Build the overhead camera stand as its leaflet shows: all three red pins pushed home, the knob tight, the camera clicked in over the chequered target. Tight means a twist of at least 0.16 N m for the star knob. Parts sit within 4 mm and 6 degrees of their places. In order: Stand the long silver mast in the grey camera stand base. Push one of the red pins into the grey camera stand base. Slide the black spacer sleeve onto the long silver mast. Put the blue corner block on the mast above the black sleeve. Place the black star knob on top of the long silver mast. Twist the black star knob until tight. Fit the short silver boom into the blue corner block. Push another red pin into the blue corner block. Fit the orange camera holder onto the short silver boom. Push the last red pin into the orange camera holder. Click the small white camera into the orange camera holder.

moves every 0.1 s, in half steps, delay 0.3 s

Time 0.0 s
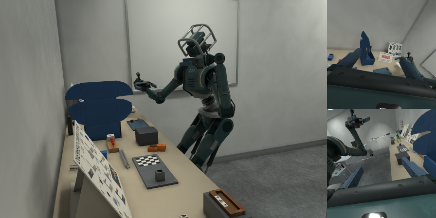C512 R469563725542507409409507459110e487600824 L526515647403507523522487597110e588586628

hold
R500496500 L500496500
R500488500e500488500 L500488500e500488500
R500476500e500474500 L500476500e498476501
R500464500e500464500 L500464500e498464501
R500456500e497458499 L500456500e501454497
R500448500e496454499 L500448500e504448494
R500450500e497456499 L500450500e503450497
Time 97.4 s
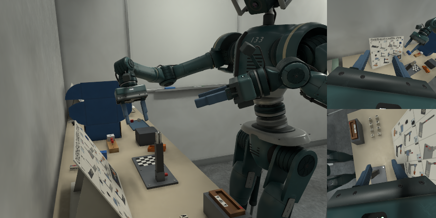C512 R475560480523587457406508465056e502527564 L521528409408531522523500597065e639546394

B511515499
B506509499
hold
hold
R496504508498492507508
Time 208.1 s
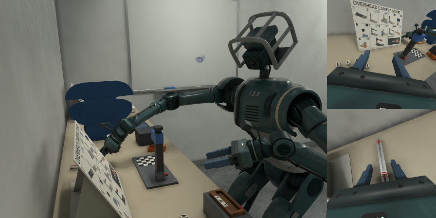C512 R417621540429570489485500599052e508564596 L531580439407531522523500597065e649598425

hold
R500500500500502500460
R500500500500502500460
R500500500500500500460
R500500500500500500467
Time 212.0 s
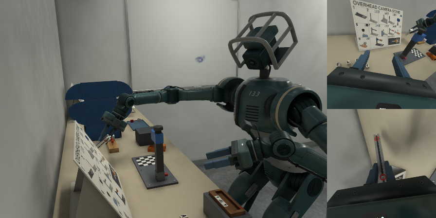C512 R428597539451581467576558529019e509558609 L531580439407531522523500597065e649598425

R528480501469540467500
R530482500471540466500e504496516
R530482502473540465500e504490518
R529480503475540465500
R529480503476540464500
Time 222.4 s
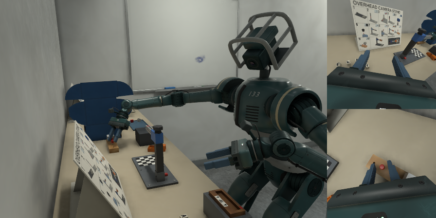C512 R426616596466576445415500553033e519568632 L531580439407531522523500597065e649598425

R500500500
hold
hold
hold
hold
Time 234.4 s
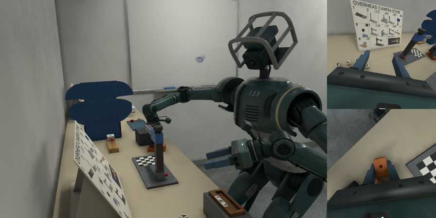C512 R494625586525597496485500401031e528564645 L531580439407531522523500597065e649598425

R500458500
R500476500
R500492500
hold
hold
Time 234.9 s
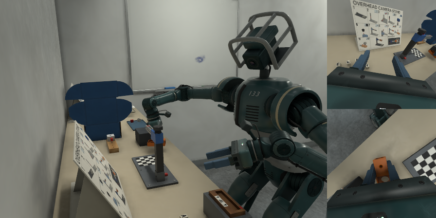C512 R494616586525597496485500401031e528562645 L531580439407531522523500597065e649598425

R496488489500508500500
R490476478500518500500
R485464469501530502500e486486486
R481456460501538502500e482484481
R476444451501546502500e479478476
R472436444501554502500e477478472
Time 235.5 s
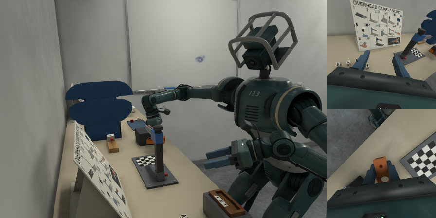C512 R493613584525597494478500402031e527561644 L531580439407531522523500597065e649598425

R473432442499556503500
R472432440498556501500
R470432441497556499500
R470432441497556497500
R474436446495552498500
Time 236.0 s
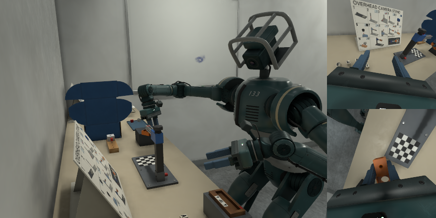C512 R487599572520597486443500418031e522555637 L531580439407531522523500597065e649598425

R478446451496546499500
R483466459497538499500
R488488466497528499500
R493512479
R499524490500504500500
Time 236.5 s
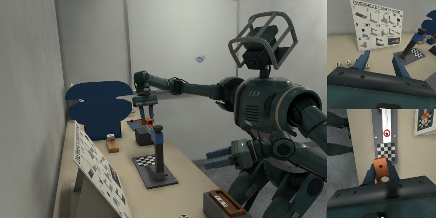C512 R479581556511596475409500459031e516549627 L531580439407531522523500597065e649598425

R502522495
R503514497
hold
R500502500
hold
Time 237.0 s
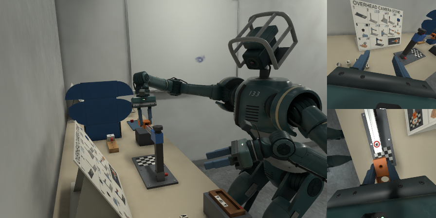C512 R478582551509596473404501471031e515550624 L531580439407531522523500597065e649598425

hold
R500500494499500498500
R500500487
R501500485499500498500
R503498486e497490491
R506498487
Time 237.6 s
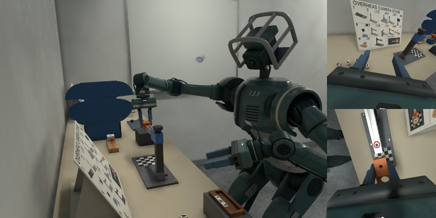C512 R478583550509596473404501471031e514550624 L531580439407531522523500597065e649598425

R504498488
R504500488
R502500489
hold
R501500497
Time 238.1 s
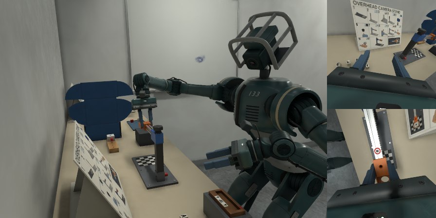C512 R479583546510596472404502471031e513549621 L531580439407531522523500597065e649598425

hold
hold
R505498483
R510498469
R511498466
R508498474
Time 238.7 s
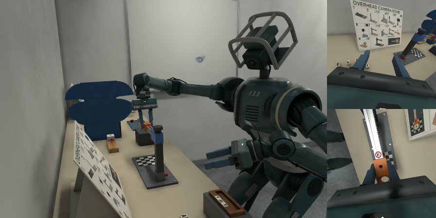C512 R479583545510596472404502471031e513549620 L531580439407531522523500597065e649598425

R505498479
R506498481
hold
R504502492
hold
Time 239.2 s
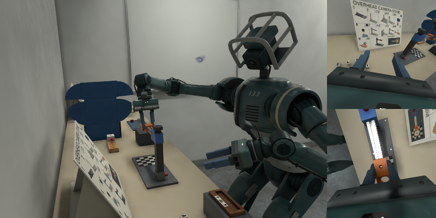C512 R481583537510596473404502471031e511549615 L531580439407531522523500597065e649598425

hold
R502504495497500499518
hold
hold
hold
hold
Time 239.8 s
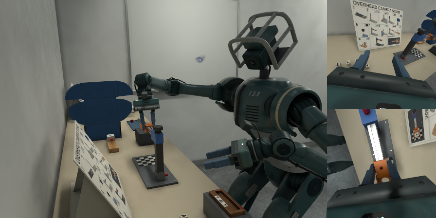C512 R482582536510596473404501471034e511548614 L531580439407531522523500597065e649598425

hold
R499484503
R498460505
R495442510501494502504
R492442513500486506500
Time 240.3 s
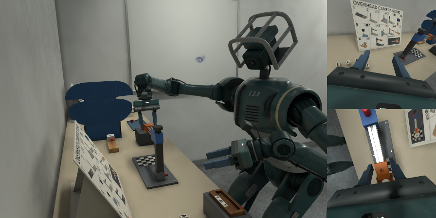C512 R482583536510596472404502471049e511549614 L531580439407531522523500597065e649598425

R487456517498476513500
R483474523499462520500
R480484528498452524500
R477486530497448527500e508492523
R475484530499448526500
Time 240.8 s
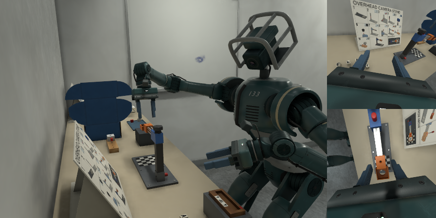C512 R480570540507596472409495459053e512544614 L531580439407531522523500597065e649598425

R477484530501446525500
R477488530501446527500
R477492530501446527500
R477498530503446527500
R477504530506448528500
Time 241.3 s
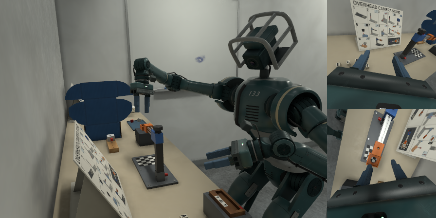C512 R474566547498596472438477425053e513543619 L531580439407531522523500597065e649598425

R477508530508448527500
R475510530508446527500
R475512530508446527500
R477514532510446528500e511508526
R477512532512448528500e514504527
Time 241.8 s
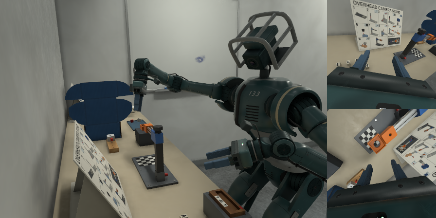C512 R467566556487595472494471404053e515545624 L531580439407531522523500597065e649598425

R477512530512448528500
R475512530514448527500
R477514532514448527500
R477512530516448528500
R477512532516448528500
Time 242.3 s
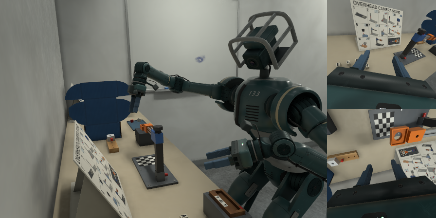C512 R461570564476593472547485413053e518547631 L531580439407531522523500597065e649598425

R477512530518450527500
R475512532520450527500
R477512530520450527500
R477512530520450527500
R477512532523452528500e516500520
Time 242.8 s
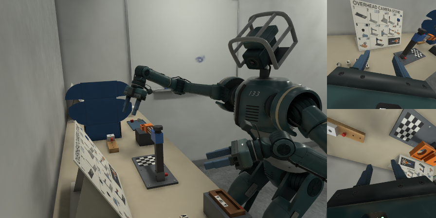C512 R454573572466590472582514444053e522550637 L531580439407531522523500597065e649598425

R475512532525452527500
R477512532525452527500
R477512530527452527500
R477512532527454527500
R477512530528454526500
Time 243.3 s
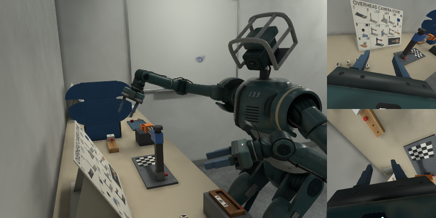C512 R449576580458586473591540486053e525552642 L531580439407531522523500597065e649599425

R477514530529454528500
R479516529531456527500
R480518526531456527500
R482522526533456526500
R481526524533458526500
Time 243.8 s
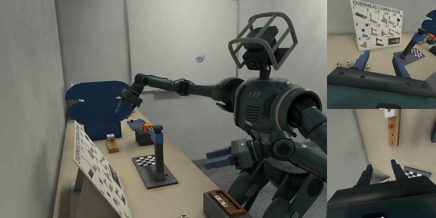C512 R442580589447581474570559541053e528554646 L531580439407531522523500597065e649598425

R482526521533458526500
R483526523535458526500
R485526522537458525500e513500512
R485528522539460526500
R482526521539462526500
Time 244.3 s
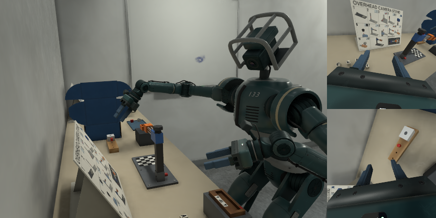C512 R437586596439575475531552579053e532557649 L531580439407531522523500597065e649598425

R484528521539462524500
R484528521539464524500
R484526521536468523500
R486528515530472519500
R486528509519480512500
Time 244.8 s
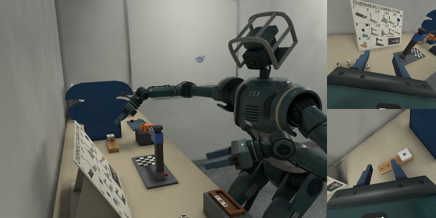C512 R433593601432569476493526596053e534558651 L531580439407531522523500597065e649598425

R488532502508490506500
R489528498503498503500
R493520498
R497510499
hold
